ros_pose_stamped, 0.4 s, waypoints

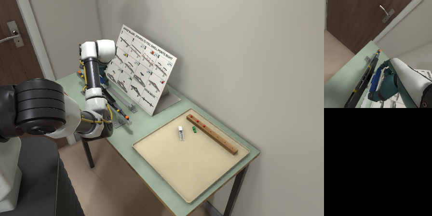R 572 -292 169, 4 -11 -99, 87 49 -2, 51, tips 15 3 125, 15 92 126, 7 45 63, -10 43 56, -21 40 52. Base. Camera -462 -346 916, 71 -16 -68, -22 -98 0
pose: {position: {x: 0.5723, y: -0.2918, z: 0.1688}, orientation: {x: 0.502, y: 0.863, z: -0.037, w: 0.045}}
gripper: {position: 0.0507}
thumb: {thumb_x: 0.0152, thumb_y: 0.0025, thumb_z: 0.1249}
index: {index_x: 0.0151, index_y: 0.0919, index_z: 0.1259}
middle: {middle_x: 0.0066, middle_y: 0.0446, middle_z: 0.0631}
ring: {ring_x: -0.0098, ring_y: 0.0427, ring_z: 0.0558}
little: {little_x: -0.0210, little_y: 0.0402, little_z: 0.0519}
base: {forward: 0.0000, left: 0.0000, turn_left: 0.000}

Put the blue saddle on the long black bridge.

pose: {position: {x: 0.5793, y: -0.2797, z: 0.1594}, orientation: {x: 0.518, y: 0.854, z: -0.032, w: 0.040}}
gripper: {position: 0.0355}
thumb: {thumb_x: 0.0154, thumb_y: 0.0115, thumb_z: 0.1254}
index: {index_x: 0.0154, index_y: 0.0830, index_z: 0.1266}
middle: {middle_x: 0.0066, middle_y: 0.0442, middle_z: 0.0631}
ring: {ring_x: -0.0100, ring_y: 0.0429, ring_z: 0.0552}
little: {little_x: -0.0204, little_y: 0.0402, little_z: 0.0523}
base: {forward: 0.0000, left: -0.0001, turn_left: 0.001}
